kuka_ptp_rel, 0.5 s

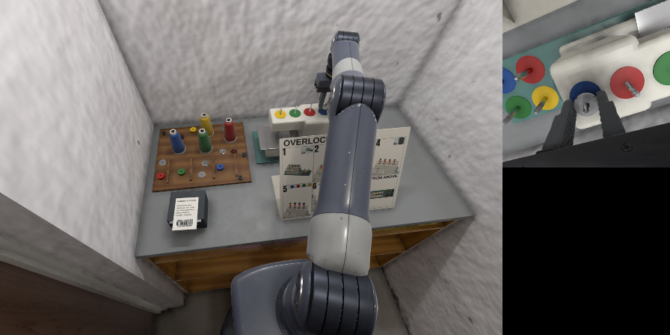R joints 19 72 22 0 86 -15, 695 -221 217, 0 1 -100, 7 100 1, 28. Torso joints 591. Base. Head -7 54. Camera 15 143 818, 58 -7 -81, -13 -99 0

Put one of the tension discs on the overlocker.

PTP_REL {A1 0.03, A2 0.52, A3 1.01, A4 0.00, A5 -1.53, A6 -0.04}
GRIP(0.2)
